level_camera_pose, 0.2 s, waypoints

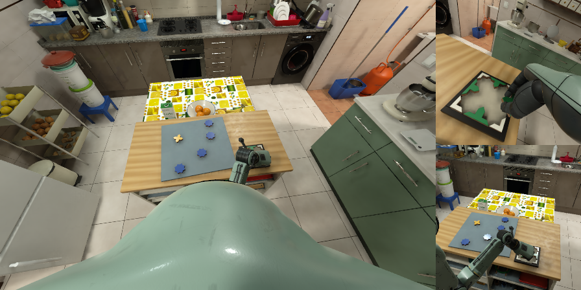R 233 781 403, -3 97 26, 99 -1 15, 5, tips 20 39 148, 21 72 150, 8 54 75, -13 52 67. Camera 847, 0 84 54, 100 0 0
R558695351497597526599499515005t500500500i500500500m500500500r500500500

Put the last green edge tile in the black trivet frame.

R560698351498597526599498514000t501511497i502489497
